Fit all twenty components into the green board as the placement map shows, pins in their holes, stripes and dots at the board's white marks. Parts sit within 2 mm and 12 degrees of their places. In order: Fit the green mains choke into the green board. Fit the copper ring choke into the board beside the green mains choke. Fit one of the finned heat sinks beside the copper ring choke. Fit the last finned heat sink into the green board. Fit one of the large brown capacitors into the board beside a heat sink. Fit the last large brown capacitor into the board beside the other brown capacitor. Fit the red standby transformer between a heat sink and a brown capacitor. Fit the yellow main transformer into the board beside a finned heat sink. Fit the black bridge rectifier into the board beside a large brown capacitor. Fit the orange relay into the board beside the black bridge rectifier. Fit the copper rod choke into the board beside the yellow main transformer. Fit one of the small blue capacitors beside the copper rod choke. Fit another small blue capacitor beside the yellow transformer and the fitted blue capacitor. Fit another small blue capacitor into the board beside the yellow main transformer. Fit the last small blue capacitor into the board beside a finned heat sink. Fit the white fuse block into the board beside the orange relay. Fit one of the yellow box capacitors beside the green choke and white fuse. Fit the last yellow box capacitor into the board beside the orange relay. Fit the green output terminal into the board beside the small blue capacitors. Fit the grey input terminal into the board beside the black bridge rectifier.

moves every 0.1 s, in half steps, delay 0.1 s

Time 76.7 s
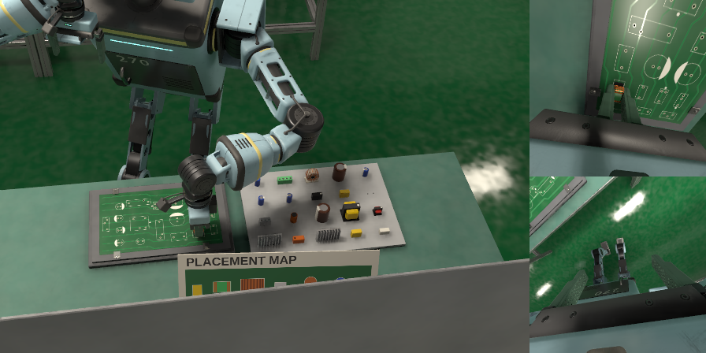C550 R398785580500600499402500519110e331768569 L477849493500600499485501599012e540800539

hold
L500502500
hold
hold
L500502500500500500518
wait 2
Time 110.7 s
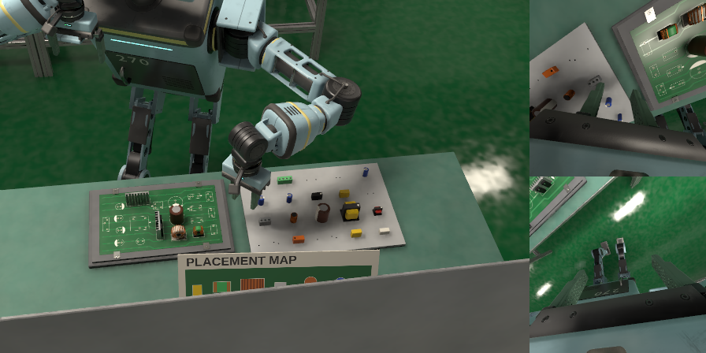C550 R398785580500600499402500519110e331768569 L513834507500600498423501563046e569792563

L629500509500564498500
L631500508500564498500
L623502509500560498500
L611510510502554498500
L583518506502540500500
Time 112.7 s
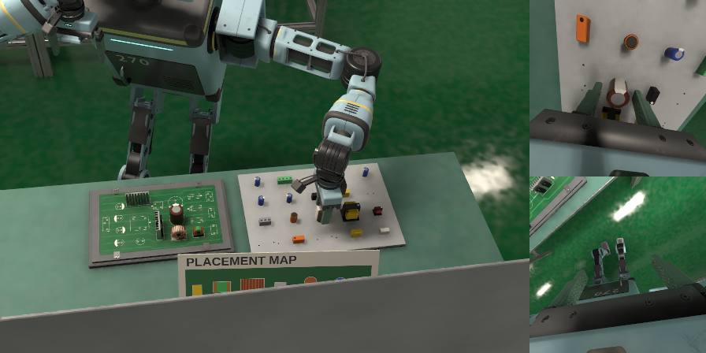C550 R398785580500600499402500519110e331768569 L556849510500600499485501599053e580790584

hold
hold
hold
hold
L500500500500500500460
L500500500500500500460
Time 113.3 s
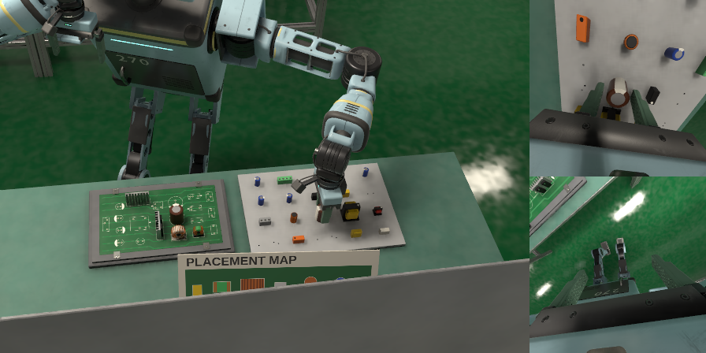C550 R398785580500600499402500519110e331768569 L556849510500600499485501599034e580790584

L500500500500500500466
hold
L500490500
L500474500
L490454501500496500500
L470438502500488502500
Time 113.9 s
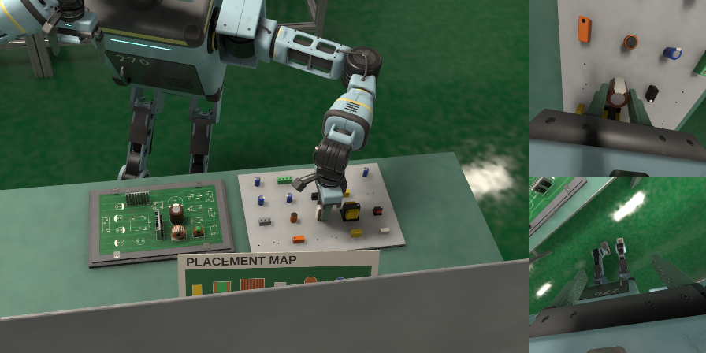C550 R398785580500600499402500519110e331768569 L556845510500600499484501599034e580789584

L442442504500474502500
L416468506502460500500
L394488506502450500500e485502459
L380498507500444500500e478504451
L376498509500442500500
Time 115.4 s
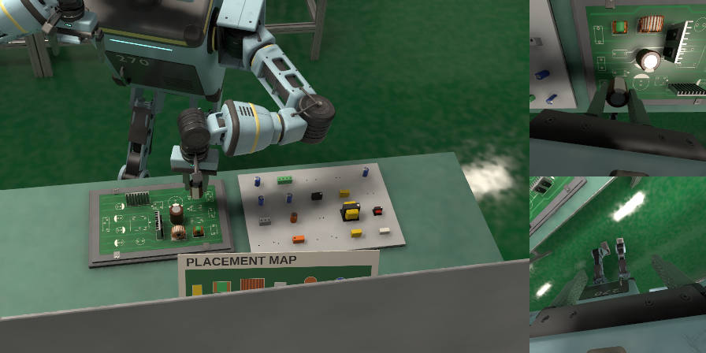C550 R398785580500600499402500519110e331768569 L469836517501600499400501499034e540797538

L456534503500478500500
L480524501500490500500
hold
hold
hold
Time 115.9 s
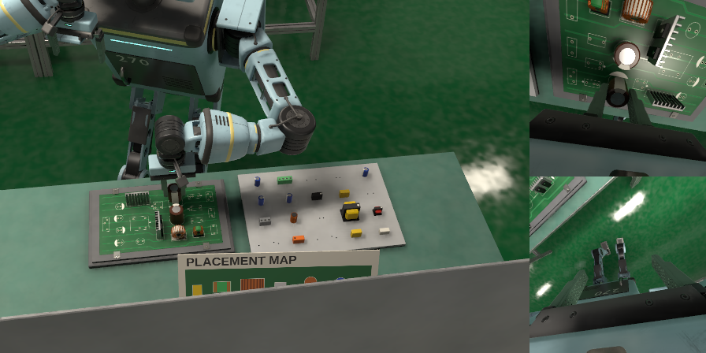C550 R398785580500600499402500519110e331768569 L460842518501600499401501485034e535800536

hold
L500508500
L502514500
L502516500500498500500
L500512500
L500510500
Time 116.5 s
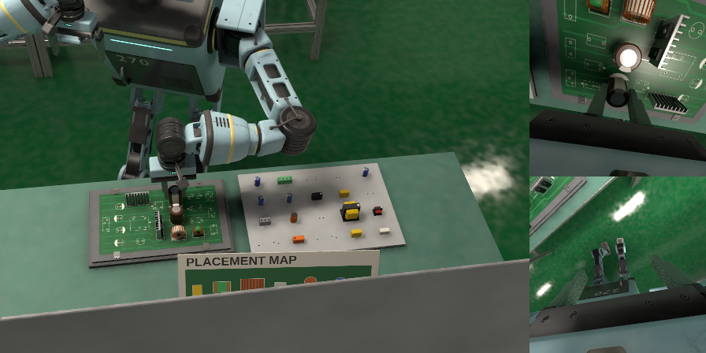C550 R398785580500600499402500519110e331768569 L461845518501600499401500484034e535801537

L500508500
hold
hold
L500502500500500500514
L500502500500500500508
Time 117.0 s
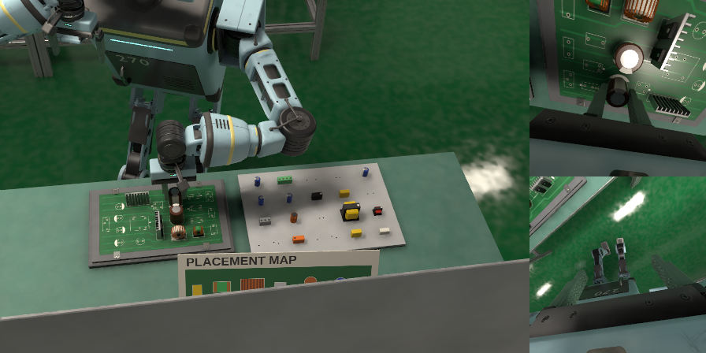C550 R398785580500600499402500519110e331768569 L461846518500600499401500484034e535802537

hold
hold
L500490500
L500472500
L502454500
L506444502500498500500
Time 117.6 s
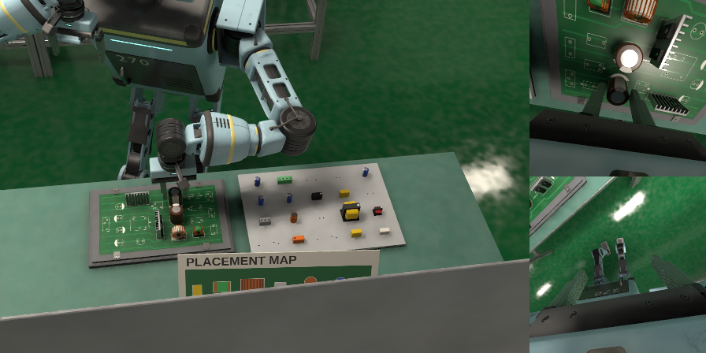C550 R398785580500600499402500519110e331768569 L461842518500600499401500484042e535799536

L524454500500492500500
L552478498500482500500
L582494498500472500500
L608500498500464500500e590490556
L626500499500460500500e599486571
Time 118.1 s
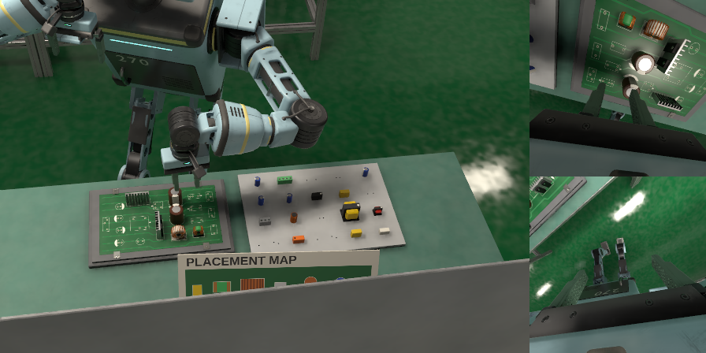C550 R398785580500600499402500519110e331768569 L474835517500600498405500469042e549796544

L628500499502458500500e592488577
L630500498502456500500e582488582
L628500499500456498500e574486585
L628498499500456498500e567484587
L628498499500458500500
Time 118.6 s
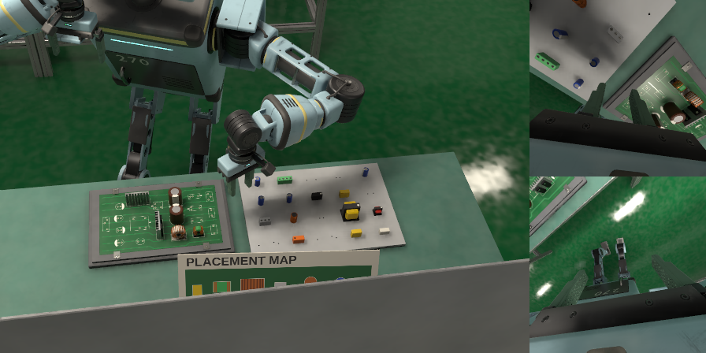C550 R398785580500600499402500519110e331768569 L509835517500600499425500434042e571792566

L630500498500456500500
L630500498500456498500
L630498498500456498500
L630498498500456500500
L630500500500456500500
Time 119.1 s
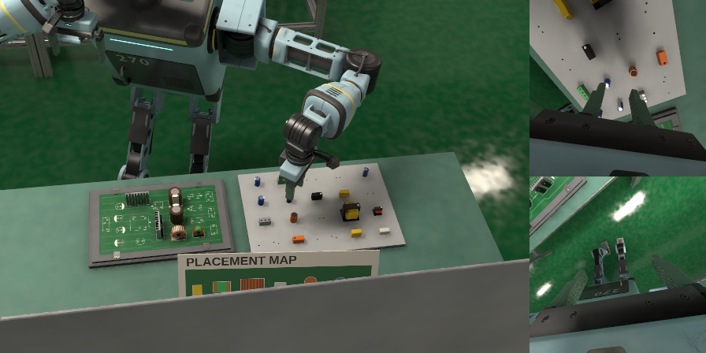C550 R398785580500600499402500519110e331768569 L544835516500600499458499409042e581788586

L628500501500458498500
L630502498500458498500
L628506499500456498500
L620520499500458498500
L606540500500464500500
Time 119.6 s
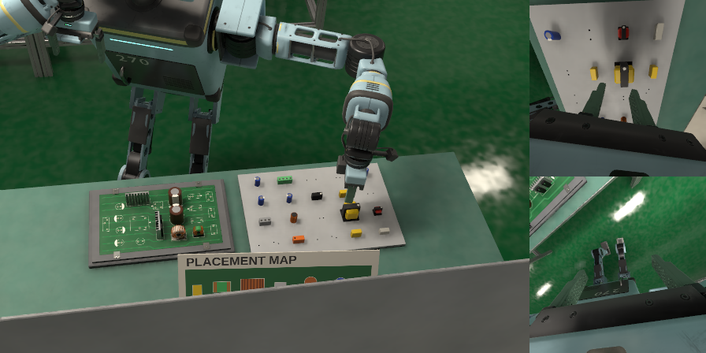C550 R398785580500600499402500519110e331768569 L579836516500600500498500400042e583785593

L580550500500474500500
L548544500500484498500
L520528499
hold
hold
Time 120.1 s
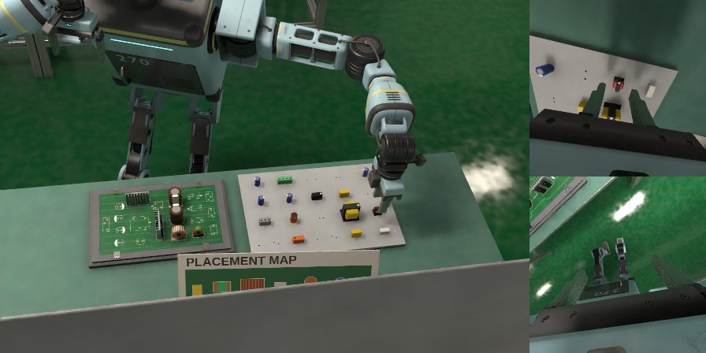C550 R398785580500600499402500519110e331768569 L594846515500600500515500401042e582786592

hold
L500500500
L500506500500498500490
L500518500
L500526500500500500500
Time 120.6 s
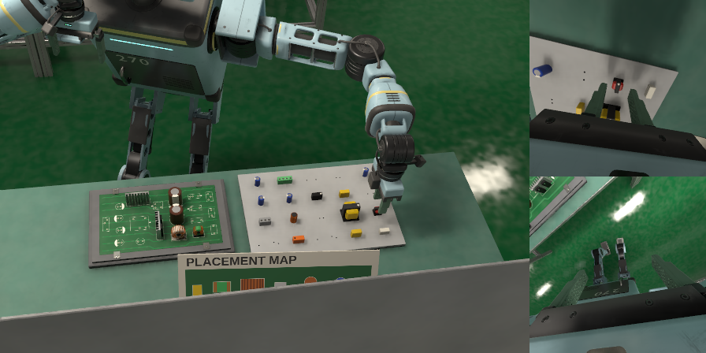C550 R398785580500600499402500519110e331768569 L594847515500600500516500401032e582786592

L500528500
L500524500
L500518500
L500510500
L500504500
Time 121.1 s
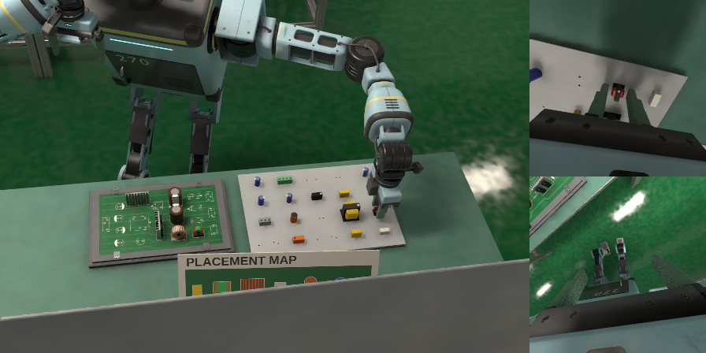C550 R398785580500600499402500519110e331768569 L594853515500600500515500401032e582787591

hold
hold
L500500500500500500468
hold
hold
hold
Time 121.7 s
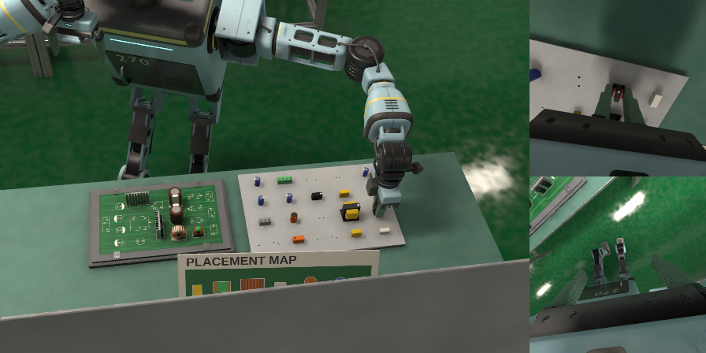C550 R398785580500600499402500519110e331768569 L594853515500600500515500401019e582787591

L500496500
L500480500
L496460500500502500500
L476436500500514500500
L452422500500528500500
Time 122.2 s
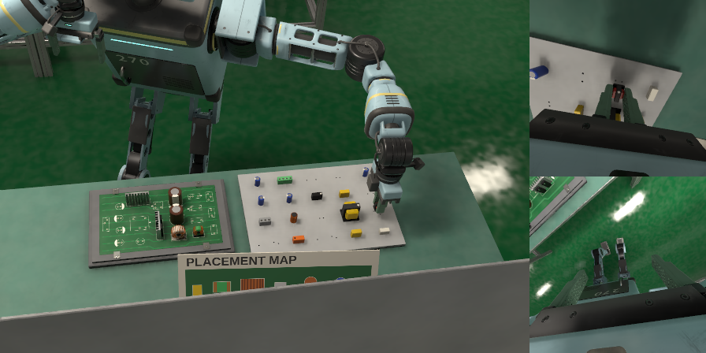C550 R398785580500600499402500519110e331768569 L592845515500600500511500401019e582786593

L422428498500548500500
L395448496500566502500
L377474497502576502500
L369492498502582502500
L367502498500582502500
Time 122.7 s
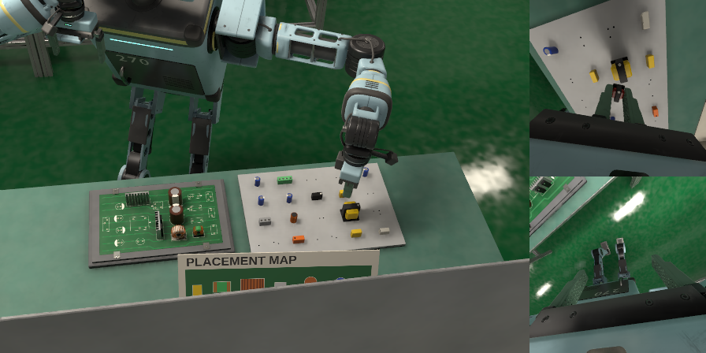C550 R398785580500600499402500519110e331768569 L564833515500600500452500412019e582786590

L369502498500580502500
L369502498500582502500
L367502498500582500500e475522436
L367502496500580500500e469518428
L369500498500580502500e458522421
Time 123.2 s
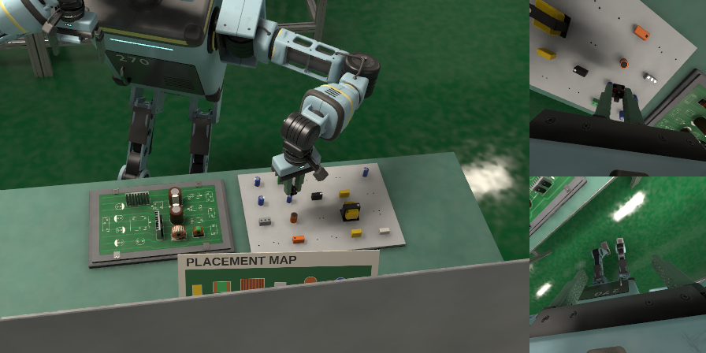C550 R398785580500600499402500519110e331768569 L528833515501600499405500470019e576791575

L368500500500582502500e450526417
L367502498500582502500e440524414
L369502498500580500500
L367500498500582500500
L367500498500582500500e412502418
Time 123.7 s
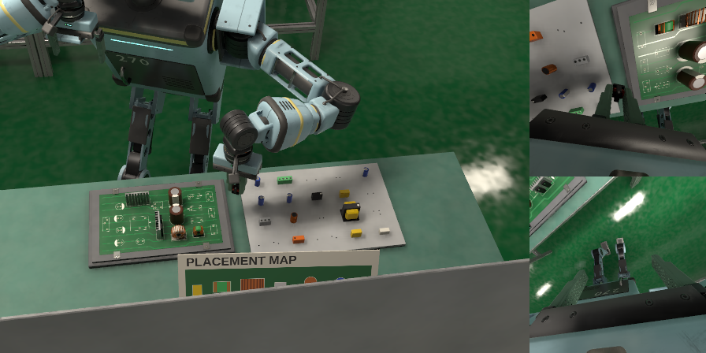C550 R398785580500600499402500519110e331768569 L493833515501600499411501546019e558798552

L370500500500580500500e410490426
L372500499498580502500e405484435
L372502499500580502500e401480441
L385508496500570502500e408486455
L404520499500560500500
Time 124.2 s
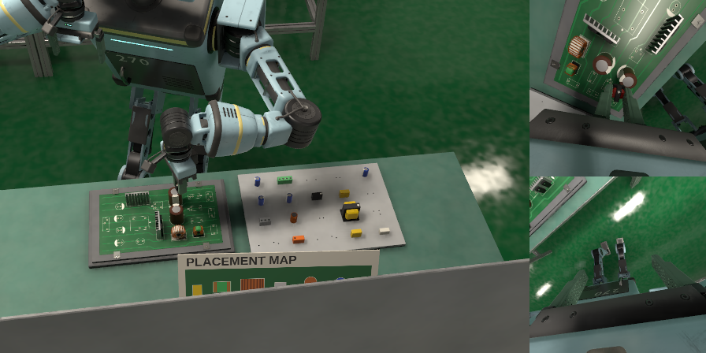C550 R398785580500600499402500519110e331768569 L459834515501600499465501594019e532794534

L436542499498540500500
L468560500498520502500
L488554501500508502500
L498538500
L500520500
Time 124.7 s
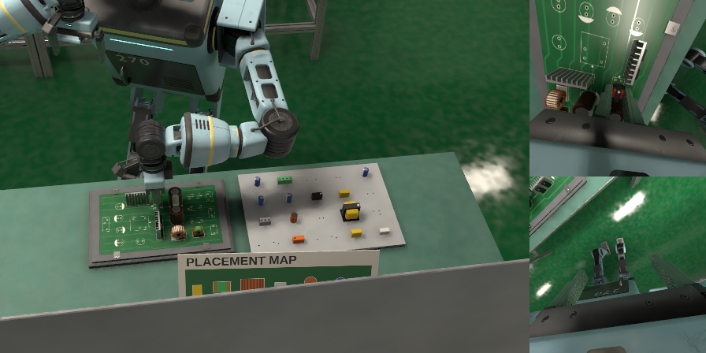C550 R398785580500600499402500519110e331768569 L449846515500600498485502599019e524800532

hold
hold
hold
L502508500
L502516500
L502516500
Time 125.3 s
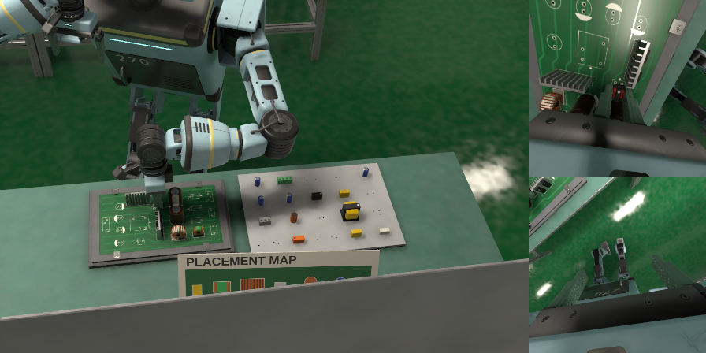C550 R398785580500600499402500519110e331768569 L449848515500600499485502599019e525801533

L500510500
L500508500
L500508500
L500506500
hold
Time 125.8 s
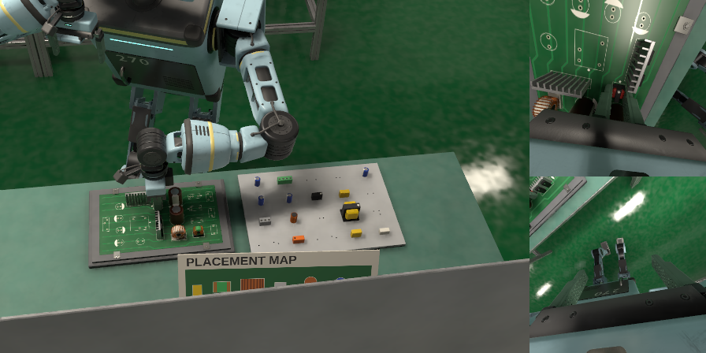C550 R398785580500600499402500519110e331768569 L449850515500600498485502599019e525802533

hold
L500502500500500500533
hold
hold
hold
hold
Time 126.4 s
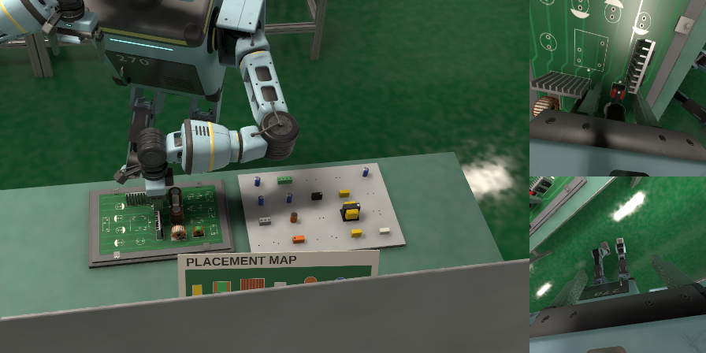C550 R398785580500600499402500519110e331768569 L449851515500600498485502599052e525802533

hold
L500490500
L500472500
L504448500
L514430501500500502500
L538436499
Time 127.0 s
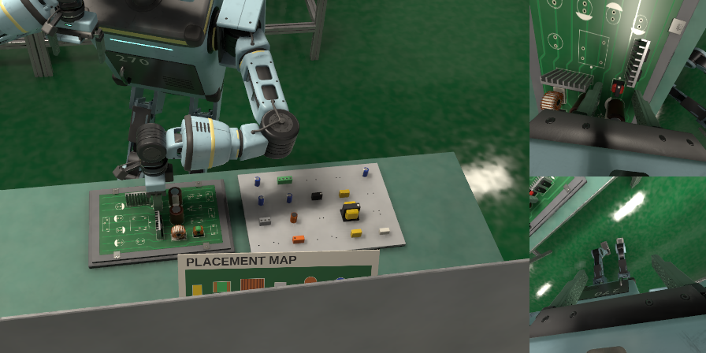C550 R398785580500600499402500519110e331768569 L450843515500600498485502599052e526797533

L568462499
L600484499
L620494499
L630500498e603488561
L630500498
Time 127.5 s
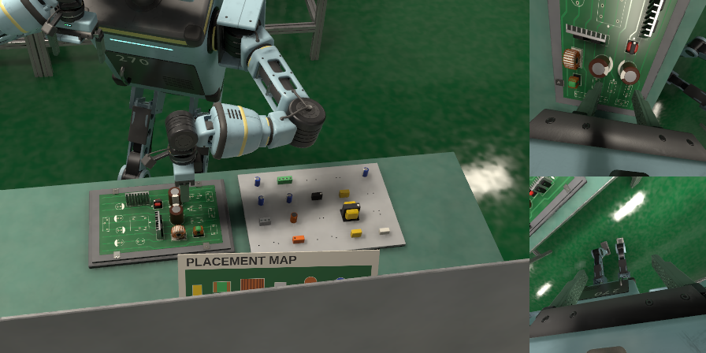C550 R398785580500600499402500519110e331768569 L474835514499600498485502599052e549794543

L632500498
L634500498
L632500498
L632498498500500498500
L630500498
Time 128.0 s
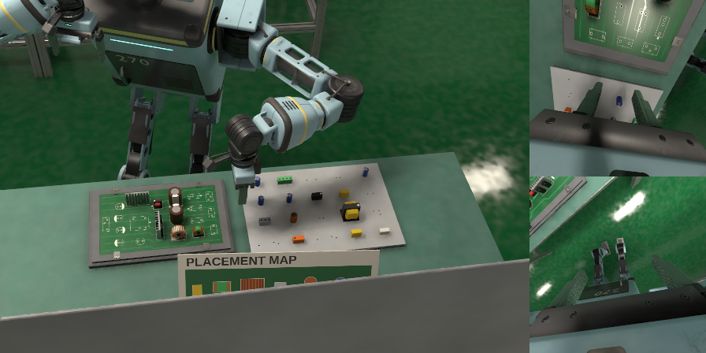C550 R398785580500600499402500519110e331768569 L510835514499600499485501599052e571792565

L632500500
L630500500
L632500498
L632500498
L630500500
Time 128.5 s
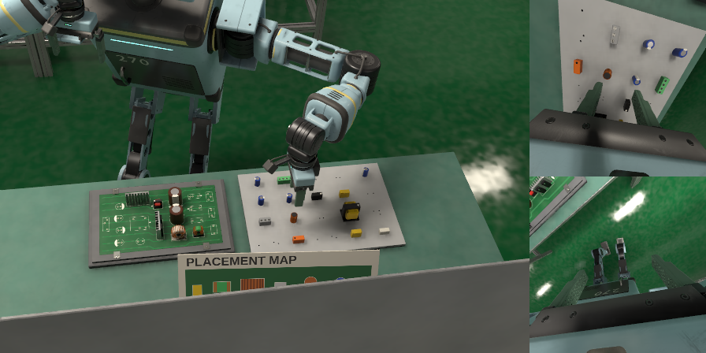C550 R398785580500600499402500519110e331768569 L545835513500600499485501599052e580788584

L624502499
L608510500
L582518500
L550526500
L524524498500500498500
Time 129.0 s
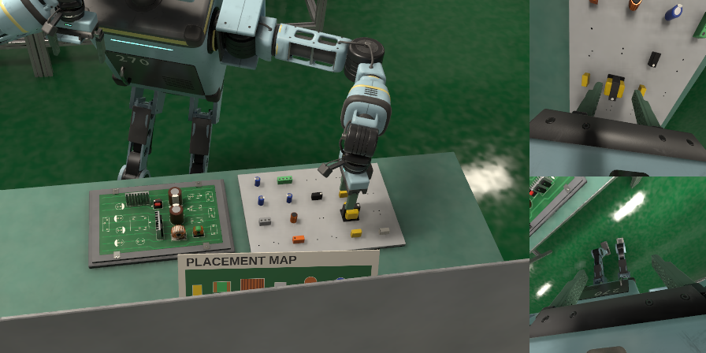C550 R398785580500600499402500519110e331768569 L573838513499600499485501599052e582787590

hold
L500502500
hold
hold
L498516500
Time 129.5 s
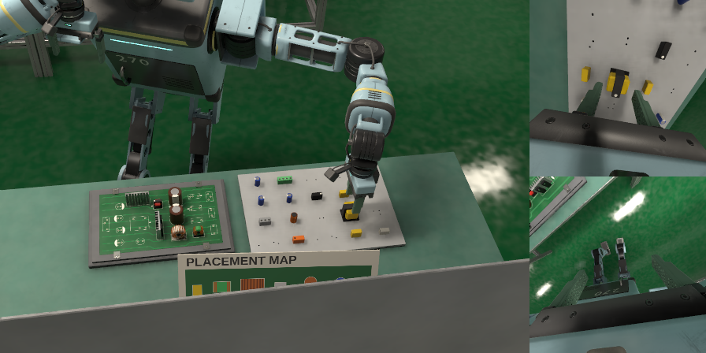C550 R398785580500600499402500519110e331768569 L575841513500600499485501599052e582787590

L498530500
L500536500
L500536500
L500530500
L500518500
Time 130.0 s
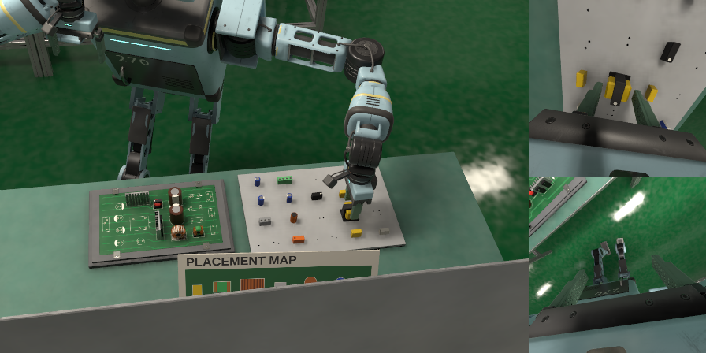C550 R398785580500600499402500519110e331768569 L575849513500600500485500599052e582788590

L500508500
hold
hold
L500500500500500500460
L500500500500500500460
L500500500500500500460
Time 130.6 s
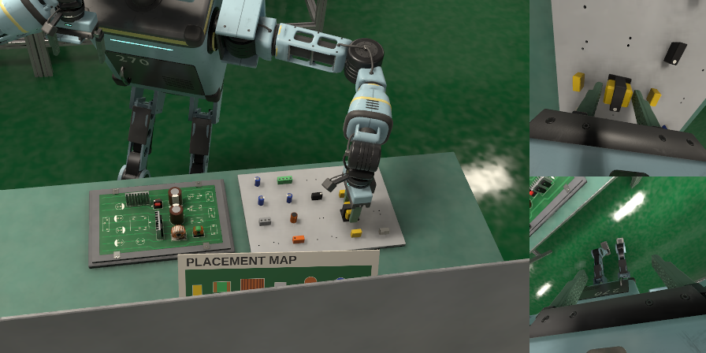C550 R398785580500600499402500519110e331768569 L575850513500600499485501599043e582788590

L500500500500500500460
L500496500
L500480500
L494458498
L476432498
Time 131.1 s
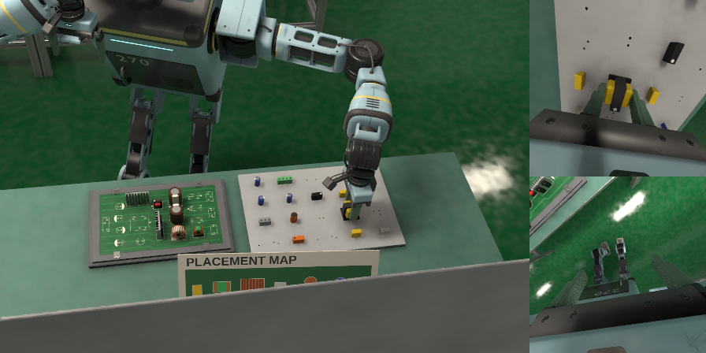C550 R398785580500600499402500519110e331768569 L574846513500600499485501599039e582787590

L452416496
L417428490
L389450486
Re500500502 L375476485e482504449
L367490486e480500441
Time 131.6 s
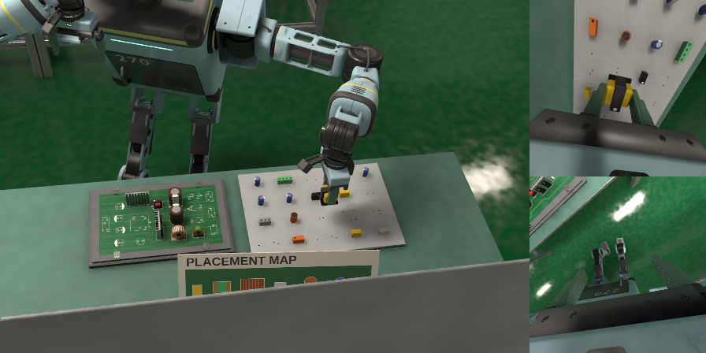C550 R398785580500600499402500519110e331768569 L551830510501600499485501599039e579788582

L367498486e471508436
L367500486e465514428
L367500486500500502500e454510421
L365500486
L365500488
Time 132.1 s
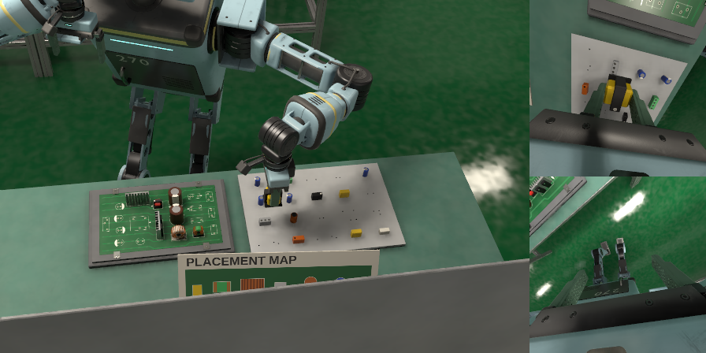C550 R398785580500600499402500519110e331768569 L515830507500600499485501599039e568790562

L367500488
L369500486
L369500486e412502426
L367500488e405498431
L367500488e397498437
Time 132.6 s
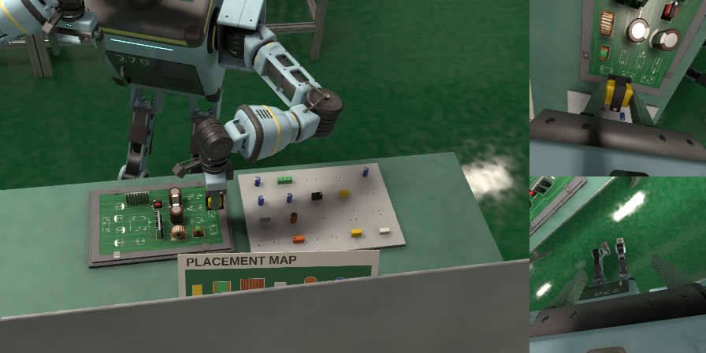C550 R398785580500600499402500519110e331768569 L479830503500600499485502599039e546792541

L367500488
L369498486
L377508487
L389518490
L419540494
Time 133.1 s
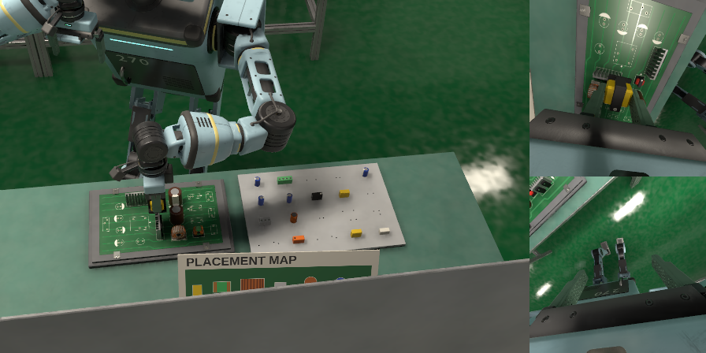C550 R398785580500600499402500519110e331768569 L446832500501600498485502599039e516792530

L452558496
L480558495
L496540498
L502518500
hold
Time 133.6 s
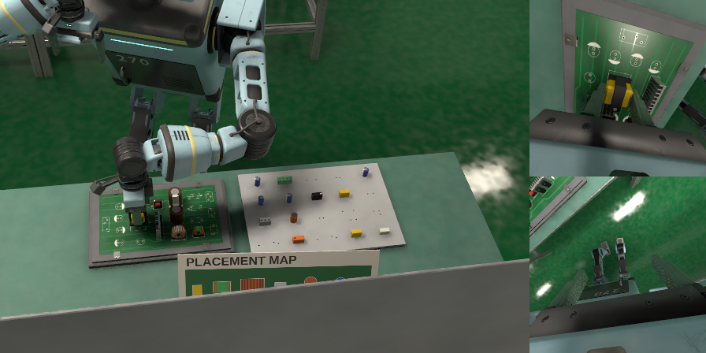C550 R398785580500600499402500519110e331768569 L439844500500600498485502599039e510798529

hold
L500500500
hold
L500506502
L500514502
L500514500
L500510500
